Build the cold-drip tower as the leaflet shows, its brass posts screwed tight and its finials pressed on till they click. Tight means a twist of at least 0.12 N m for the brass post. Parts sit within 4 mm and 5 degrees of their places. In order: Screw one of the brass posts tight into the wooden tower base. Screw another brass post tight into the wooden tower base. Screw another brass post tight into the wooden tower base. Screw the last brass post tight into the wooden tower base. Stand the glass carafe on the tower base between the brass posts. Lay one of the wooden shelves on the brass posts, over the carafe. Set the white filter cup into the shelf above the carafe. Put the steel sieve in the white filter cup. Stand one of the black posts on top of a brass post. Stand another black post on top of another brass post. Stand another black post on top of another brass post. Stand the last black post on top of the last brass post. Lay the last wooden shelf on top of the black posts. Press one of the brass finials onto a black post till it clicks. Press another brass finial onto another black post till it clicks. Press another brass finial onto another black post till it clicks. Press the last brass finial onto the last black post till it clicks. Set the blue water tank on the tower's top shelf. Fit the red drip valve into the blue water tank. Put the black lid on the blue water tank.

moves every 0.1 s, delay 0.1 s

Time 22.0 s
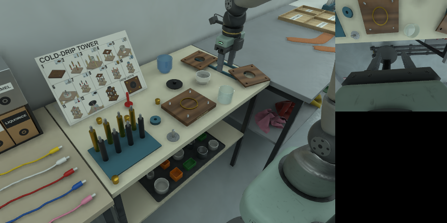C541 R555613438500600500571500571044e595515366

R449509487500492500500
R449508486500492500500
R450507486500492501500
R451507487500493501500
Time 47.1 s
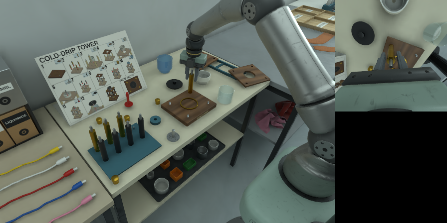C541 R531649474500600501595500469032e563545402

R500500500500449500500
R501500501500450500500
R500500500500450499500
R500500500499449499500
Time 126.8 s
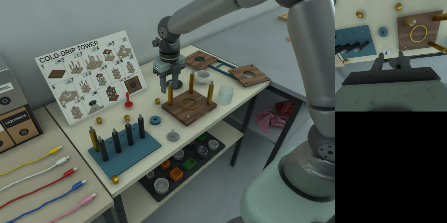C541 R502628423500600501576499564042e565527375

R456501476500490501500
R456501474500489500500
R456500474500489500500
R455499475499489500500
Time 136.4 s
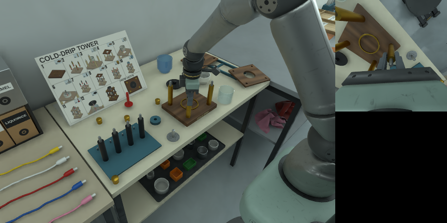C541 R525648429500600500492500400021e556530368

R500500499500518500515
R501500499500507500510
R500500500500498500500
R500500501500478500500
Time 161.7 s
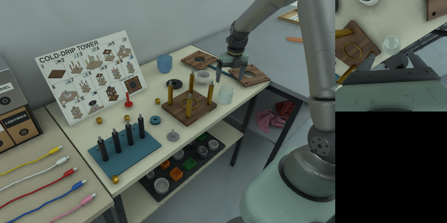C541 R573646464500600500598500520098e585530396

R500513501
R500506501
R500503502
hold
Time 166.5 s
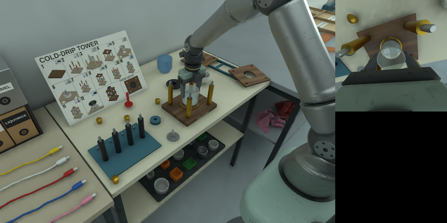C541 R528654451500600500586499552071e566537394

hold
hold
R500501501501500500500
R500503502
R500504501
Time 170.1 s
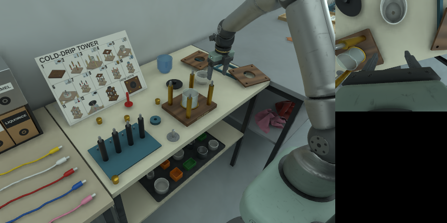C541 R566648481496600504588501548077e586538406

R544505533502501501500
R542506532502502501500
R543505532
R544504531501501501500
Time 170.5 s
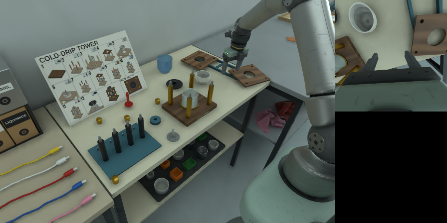C541 R583650493495600506589502546077e593542412

R540506531502502502500
R536511529
R528518524
R519522517501501500500
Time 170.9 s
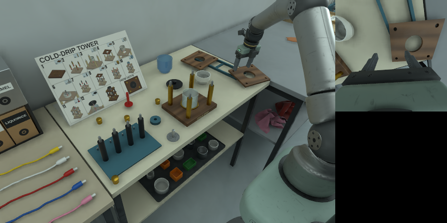C541 R600654507493599508589503545077e603552421

R508518510
R502511504
R500505500
R500502500
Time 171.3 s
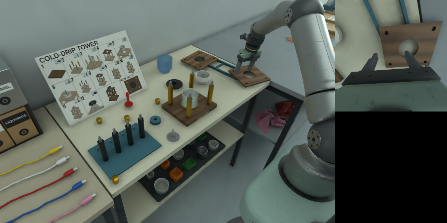C541 R603660510493599508590503544077e605559426

R500501500
hold
hold
hold
R500509500
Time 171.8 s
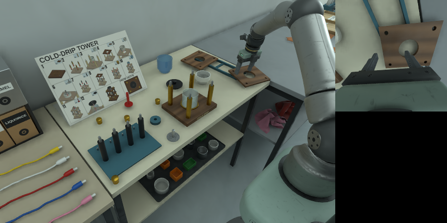C541 R603661510493599508590503544077e605559426

R500519501500500501500
R499522501
R499519501
R498514501
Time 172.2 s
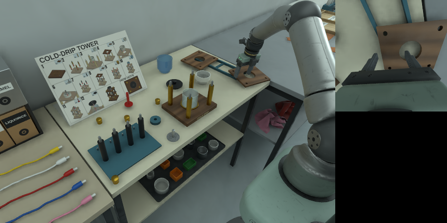C541 R603667510492599508590504544077e606563428

R498509501
R499504500
hold
R500500500
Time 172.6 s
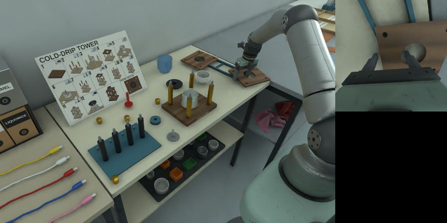C541 R603672511492599508590504544077e605565429

R500500500500500500468
hold
hold
hold
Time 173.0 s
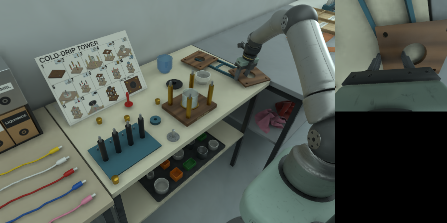C541 R603672511492599508590504544055e605565429

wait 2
R500490500
R499478498
R493468493500499499500
R484463487499498499500
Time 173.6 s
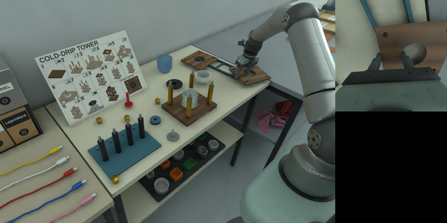C541 R602667510492599508590504544056e605563428

R475467479499498499500
R469473473499497499500
R464476471499496499500
R461477471499497498500
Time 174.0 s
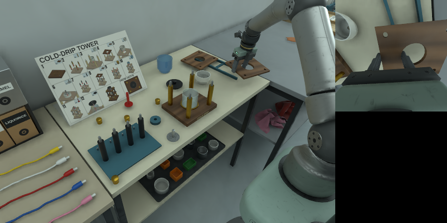C541 R592653502493599507588503547056e600549419

R460478471499497498500
R461479471499496499500
R463480470499496499500
R463480469498497499500
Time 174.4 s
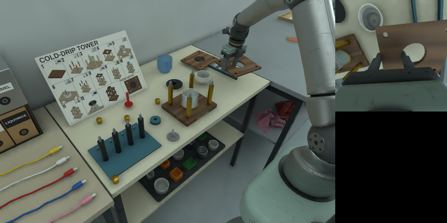C541 R575644489494600506586502552055e592539409

R463479468498497499500
R464479467499496499500
R464481467499496498500
R464484469499496498500
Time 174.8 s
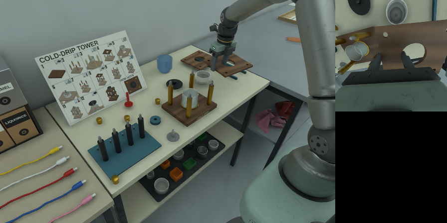C541 R559635474495600504583502556056e586531398

R461487470499496499500
R458489470499496499500
R458492469499496499500
R459495468499497499500
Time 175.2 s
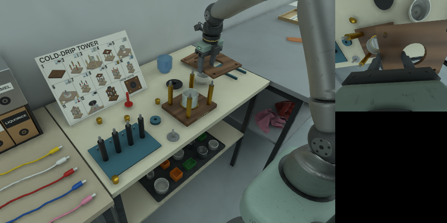C541 R541628460497600502579501561055e581527389

R460500469499497499500
R461505472499496499500
R468512477499497499500
R478516483500498499500
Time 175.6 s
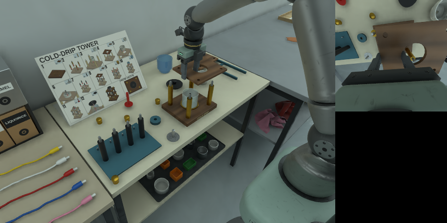C541 R524628447499600500576501565055e574527385

R488515490
R496511496
R500506499
R500502499
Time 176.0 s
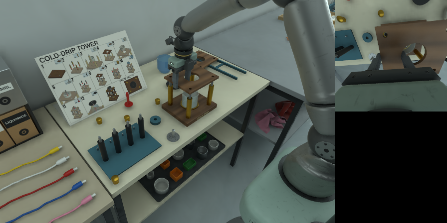C541 R517635442500600500575500566055e570529385

hold
hold
hold
R501501500
R501502499
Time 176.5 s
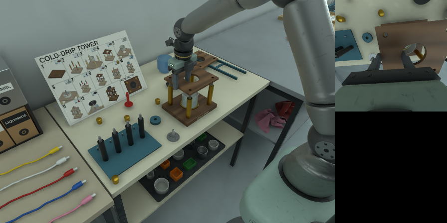C541 R517636441500600500575500566055e569529385

R501503498
R500503499
R500504500
R500505500
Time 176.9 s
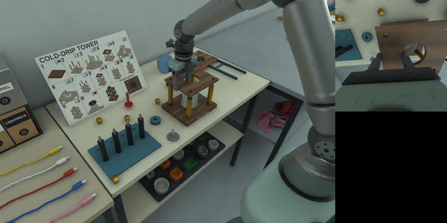C541 R517637441500600500575500566055e569529385

R500505499
R500505499
R500505499
R500504499499500500500
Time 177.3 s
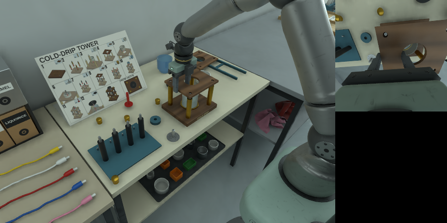C541 R517639441500600501575500567055e569530386

R500504499
R500505499
R500505499
R500505500
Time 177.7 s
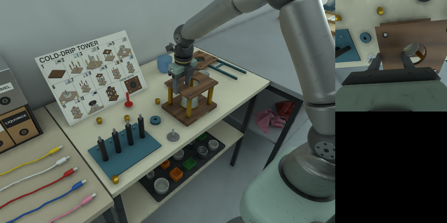C541 R517641441500600500575500567056e568531386

R500505500
R500505499
R500503499
hold
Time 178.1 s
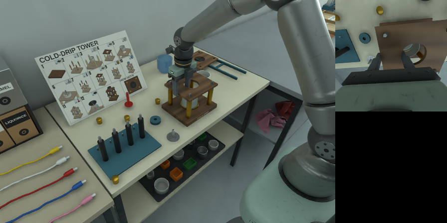C541 R517643441500600500575500567056e567531387

hold
R500500500
hold
hold
hold
R500500500500500500515
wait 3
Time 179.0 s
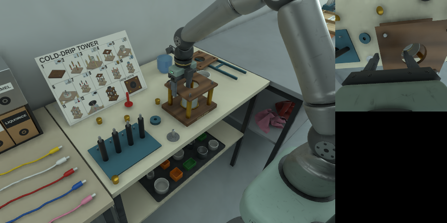C541 R517643441499600500575500567071e567531387

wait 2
R500488499
R500476499
R504468505500501500500
R509468514500503499500
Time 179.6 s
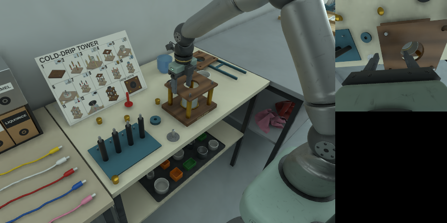C541 R517638441499600500575500567071e569530385

R516478529500505499500
R521490542500506500534
R524497549499507500500
R524499548500508500500
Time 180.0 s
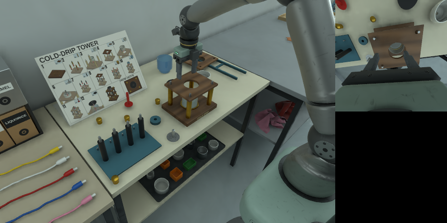C541 R524628453500600500579500561073e572529388

R523503548500508500500
R524506548500507500500
R524511548501507500500
R524515546501507500500
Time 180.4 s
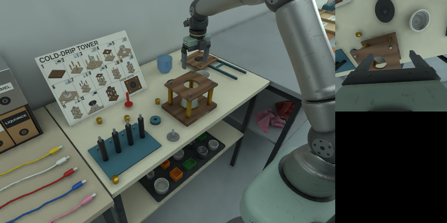C541 R534629474500600499586500552105e573538400

R522521544500507500500
R521527542500507500500
R519533537501506500500
R517537532501505500500
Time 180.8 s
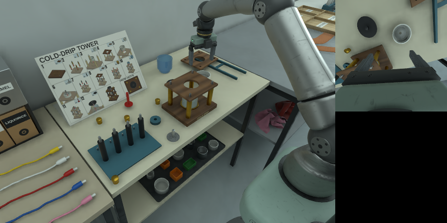C541 R544638494500600499591500542105e575551414

R512536522501504500500
R508532513
R503522505
R501513501
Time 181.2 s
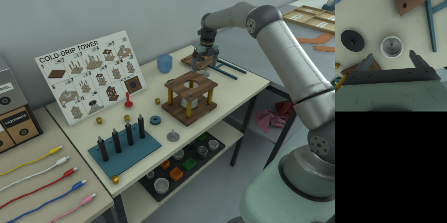C541 R550653504501600500593500537105e576565423

R500506499500501500500
R500502500
hold
hold
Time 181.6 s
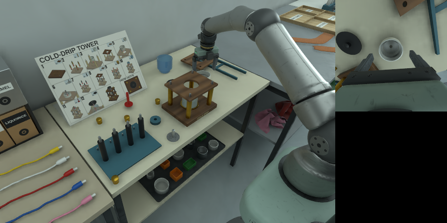C541 R550657504501600500593500536105e575567424

R500511500
R499521501
R499521501
R500513500
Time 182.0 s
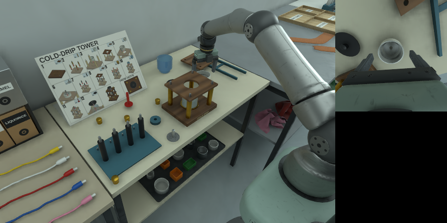C541 R550662505501600500593500536105e575569425

R501507500
R501504500
R500501500
hold
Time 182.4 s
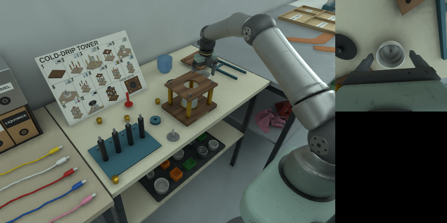C541 R550666505501600500593500536105e575571426

R500500500501500500462
hold
hold
hold
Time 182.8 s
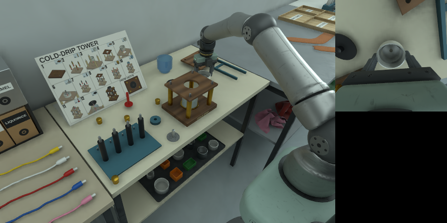C541 R550666505501600501593499536076e575571425

hold
hold
R499488500
R498474499
R496462493500499500500
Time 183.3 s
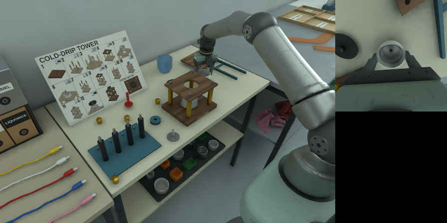C541 R550662505501600501593499536076e575570425

R495455486
R492452479499498500500
R490453475499497500500
R488454472499497500500
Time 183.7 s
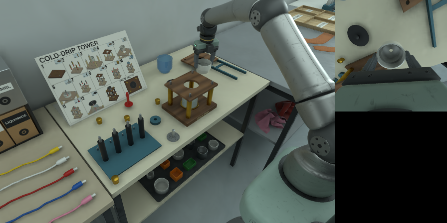C541 R547643498500600501592500538076e575557418

R488455469500497500500
R486462463500497500500
R483471457499497500500
R480480452499496500500
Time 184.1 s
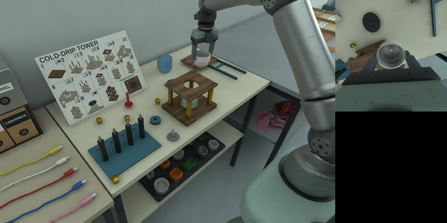C541 R540624480500600501590500543076e576537401

R480489450500495500500
R480499450500495500500
R480507452499495500500
R484515461499496500500
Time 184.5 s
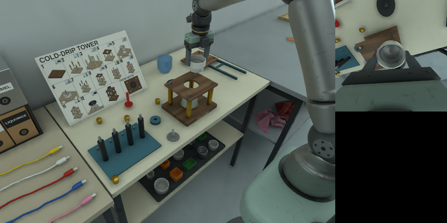C541 R533622460500600501587500549076e576529390

R490519472
R496516485500499500500
R499511495
R500506500
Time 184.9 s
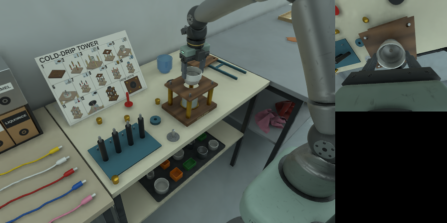C541 R529629450500600501585500552076e575527385

R499502501
hold
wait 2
R500500501
R500502502501500500500
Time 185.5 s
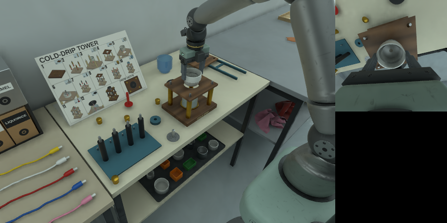C541 R529630450500600500585500552076e574527386

R500503502
R500503501
R500504501
R500504500
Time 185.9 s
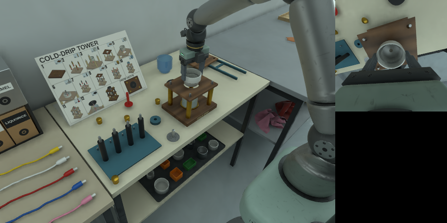C541 R529631451500600501585499552076e574528386

R500504500
R500504500
R500505500
R500500500
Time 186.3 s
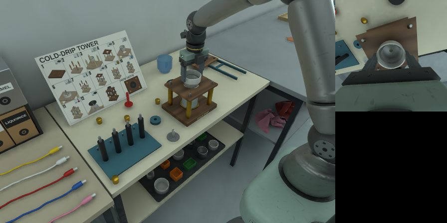C541 R529633451500600501585499552076e574528387

hold
hold
hold
hold
